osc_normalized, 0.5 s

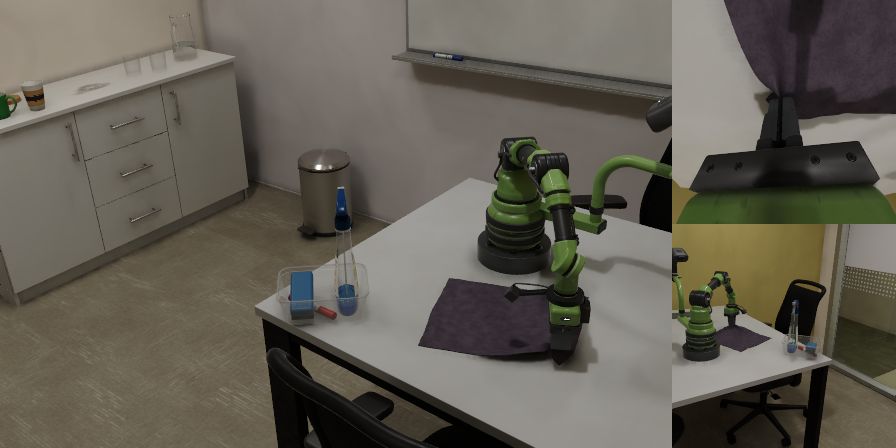R 300 283 41, 0 0 -100, -87 -50 0, 3. Camera 1471 820 960, -64 -62 -46, -67 74 -6

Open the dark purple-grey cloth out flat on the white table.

[0.088, 0.026, 0.160, -0.001, 0.002, -0.403, 0.93]
